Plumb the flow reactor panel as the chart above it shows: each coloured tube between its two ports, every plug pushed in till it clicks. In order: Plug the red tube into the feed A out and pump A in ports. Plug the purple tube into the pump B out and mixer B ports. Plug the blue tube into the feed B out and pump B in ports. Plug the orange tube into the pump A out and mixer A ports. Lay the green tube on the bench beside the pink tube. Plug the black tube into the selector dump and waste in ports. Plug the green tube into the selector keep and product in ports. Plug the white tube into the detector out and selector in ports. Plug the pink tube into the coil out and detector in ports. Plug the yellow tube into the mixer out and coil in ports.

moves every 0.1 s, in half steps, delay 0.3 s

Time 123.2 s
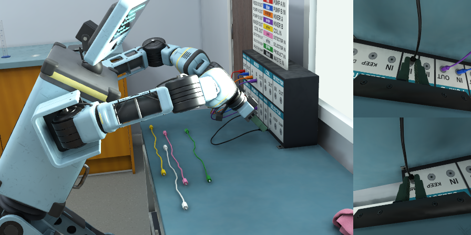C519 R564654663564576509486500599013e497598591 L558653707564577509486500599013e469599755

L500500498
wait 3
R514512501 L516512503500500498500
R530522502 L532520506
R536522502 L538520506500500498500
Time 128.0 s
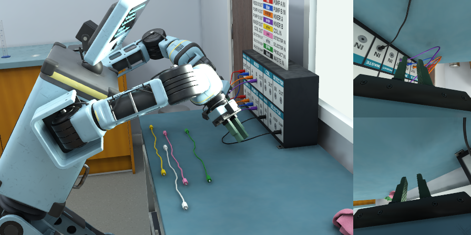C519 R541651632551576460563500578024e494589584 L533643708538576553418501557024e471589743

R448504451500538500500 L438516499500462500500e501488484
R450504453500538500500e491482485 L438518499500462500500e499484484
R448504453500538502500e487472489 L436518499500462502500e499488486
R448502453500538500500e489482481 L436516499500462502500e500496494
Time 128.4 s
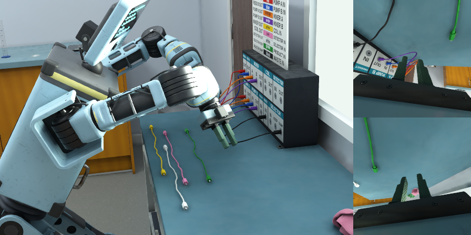C519 R529652621537577447583499556024e493589580 L519647708521576562405501531024e471586740

R450504455500536500500e493496474 L438516497500464500500e498494494
R454504460500534502500e493500474 L444514495500468500500e497486490
R466502468500526502500 L458510498500476500500e496488492
R479500481500516500500 L474506499500484502500
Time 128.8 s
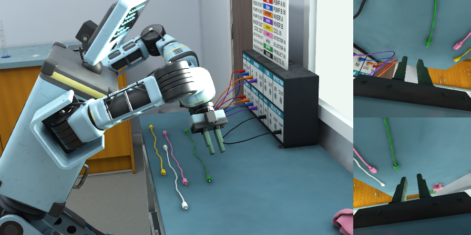C519 R518653611520576439595499530024e491585576 L504651708502576565400500503024e471584737

R488500491 L488504499500492502500
hold
hold
R500516494500502500500 L500514506498498500500
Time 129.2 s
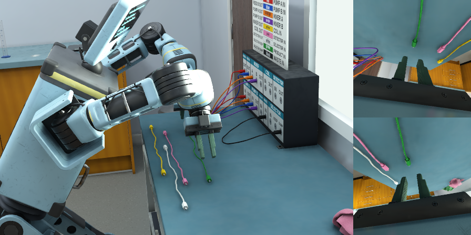C519 R511653605509577437599499514024e490585571 L496653707491576564401500486024e470582736

R501532488500504500500 L499532512
R499546484500506502500 L499548518498496500500
R499554482500506502500 L497552518498494500500
R499548486500504500500 L497546514
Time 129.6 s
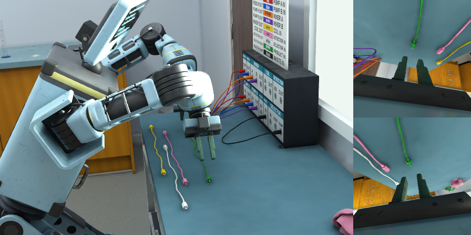C519 R511656604508577436599500513024e490586570 L496655708490577564401500485024e471582736

R498536494 L500536506
R500524498 L500524502
R500516500 L500516500
R500508500 L500508500
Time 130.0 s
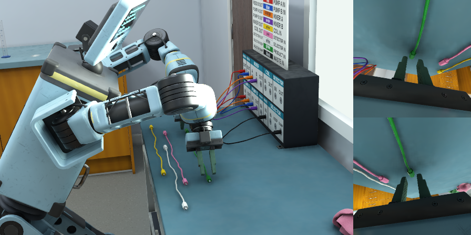C519 R511666601506576436600500509024e492592569 L496666711489577563402500482024e472588739

hold
R500500500500500500476 L500500500500500500476
hold
hold
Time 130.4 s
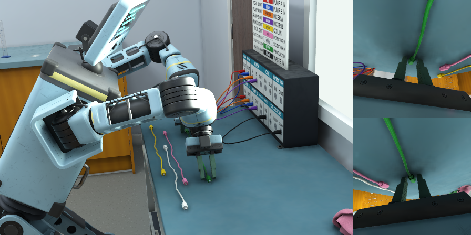C519 R511669601506576436600500509024e493594569 L496669712489577563402500482024e473591739

hold
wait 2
R500492500 L500488500
R500478502 L500474498500502500500
R500458506500494500500 L502458494500512500500e488468495
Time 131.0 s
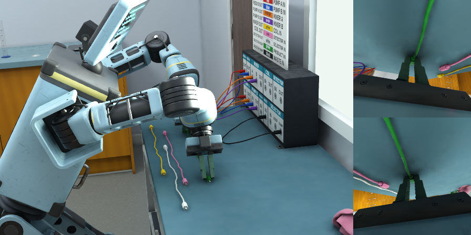C519 R511669601506576436600500509013e493594569 L496669712489577563402500482013e473591739

R501442512500486500500e486460501 L505448490500522500500
R503430518500476500500 L507446488500528500500
R507428524500470500500 L509448488500534500500
R514434531500468500500 L511450491500536500500
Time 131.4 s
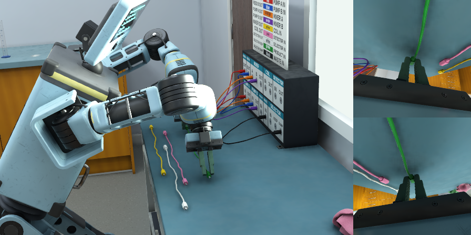C519 R511664601507577436599500511013e492591569 L496664711491577563401500486013e472587738

R524440537498466500500 L514450493500538500500
R532446546498466500500 L520452497502538500500
R539452552500468500500 L526454501500536500500
R543460556500468500500 L532458506500536500500
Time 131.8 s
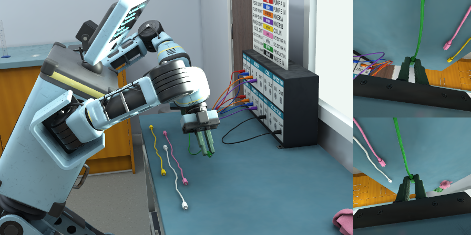C519 R512649606520577439595500532013e488582569 L498652708507577563401500511013e468579739

R545468558500468500500 L536462508500538500500
R545478562500466500500 L540466510500538500500
R547486565500466500500e502496534 L542474510500538500500
R549492567500466498500e504500536 L545482512500538500500e488516541
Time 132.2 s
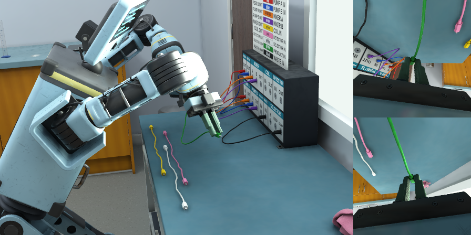C519 R520638617535576446584501555013e488578575 L503642709525577559408500539013e463574744

R549496567502466498500e506506534 L547490515500538500500e492526544
R548502569502466500500 L551498515500536500500e490524542
R548502569500466500500 L553504513500538500500e494534542
R548502569500466500500 L553504513500538498500e496544544
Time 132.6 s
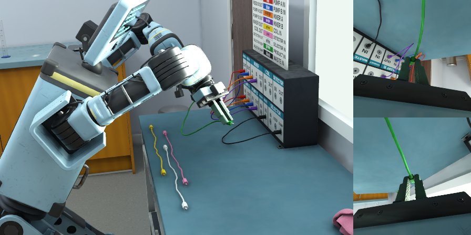C519 R531634631548576456567501574013e488578583 L512635711541577549423500564013e459575752

R546504571500466500500 L553506515498538498500
R545510566500468500500 L553506515498538500500
R543516564502468500500 L553504515500538500500
R541528560502466500500 L551506513500538500500
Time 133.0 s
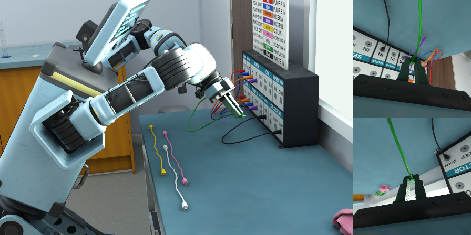C519 R542634647557577470546501589013e490580591 L524635714553576536445500583013e458582761

R537536556502466500500 L551510513500536500500
R533546554502466500500 L555524513500528500500
R531552552500466500500 L559542511500520500500
R530554548500468498500 L562558509
